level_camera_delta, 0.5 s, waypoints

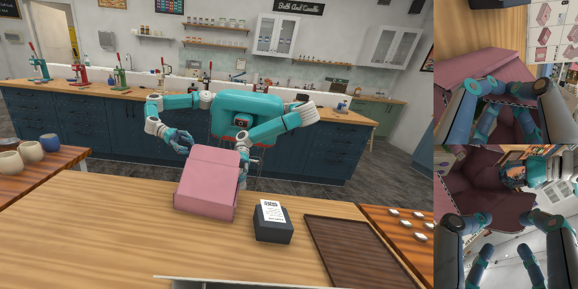R -88 372 778, 87 23 -44, 25 -97 -1, 46, tips 0 -30 123, 29 0 124, 0 30 124, -30 0 124. L 132 464 685, -17 53 -83, 62 -59 -51, 2, tips 0 8 119, 9 0 120, 0 -8 119, -8 0 119. Base. Camera 1387, 4 41 91, 100 -9 0

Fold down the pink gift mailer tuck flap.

R519505490500500500500t500501500i500500500m500500500r500500500 L500500500500500500498t500487491i476500481m500523482r523500482 B500500500
